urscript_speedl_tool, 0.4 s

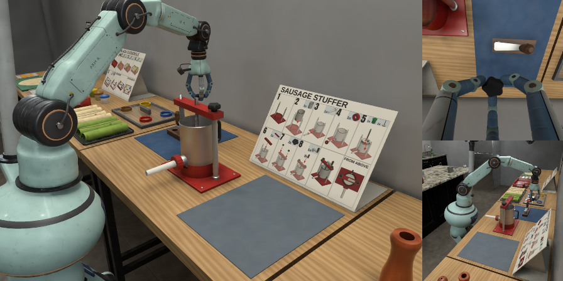R -53 369 1320, 0 100 1, -16 -1 99, 32, tips 0 -23 146, 21 12 146, -22 12 146. Base. Camera 566, -1 40 92, 100 3 0

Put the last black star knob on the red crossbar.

speedl(in_tool([0.037, -0.068, -0.083, 0.00, 0.00, -0.65]), a=5)
rq_move(224)
set_thumb([0.000, 0.000, 0.000])
set_index([0.000, 0.000, 0.000])
set_middle([0.000, 0.000, 0.000])
set_base([0.000, 0.000, 0.000])
